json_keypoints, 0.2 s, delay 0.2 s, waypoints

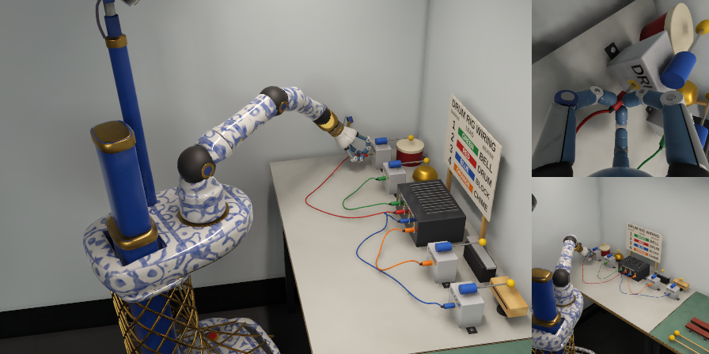R 782 112 45, 58 -32 -75, -8 -94 34, 12, tips 0 -14 133, 10 6 131, -12 9 133. Base. Camera -485 -1413 1188, 41 75 -53, 86 -51 -6
{"arm": {"points": [712.3, 150.6, 134.4, 783.7, 127.2, 39.5, 781.1, 97.7, 50.1], "thumb": [0.0, -14.5, 132.5], "index": [10.1, 6.1, 131.2], "middle": [-12.1, 8.8, 132.7]}, "base": [0.0, 0.0, 0.000]}

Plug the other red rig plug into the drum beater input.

{"arm": {"points": [712.9, 149.9, 134.4, 784.5, 128.2, 38.9, 781.7, 95.5, 50.6], "thumb": [0.0, -17.1, 132.6], "index": [11.6, 7.1, 131.2], "middle": [-13.7, 9.9, 132.8]}, "base": [0.3, 0.0, 0.000]}
